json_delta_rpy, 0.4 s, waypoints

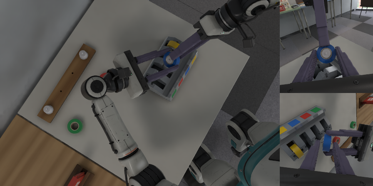R 481 48 149, 13 69 -72, 13 70 70, 34. L 486 76 133, -17 -92 -36, -98 18 0, 49. Base. Camera 335 297 971, 14 -10 -98, -60 -80 -1

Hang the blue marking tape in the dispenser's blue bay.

{"right": {"position": {"x": -0.1, "y": 0.1, "z": -0.2}, "grip": 0.00}, "left": {"position": {"x": -0.1, "y": -0.2, "z": -0.3}, "grip": 0.58}, "base": {"forward": -0.1, "left": 0.0, "turn_left": 0.0}}
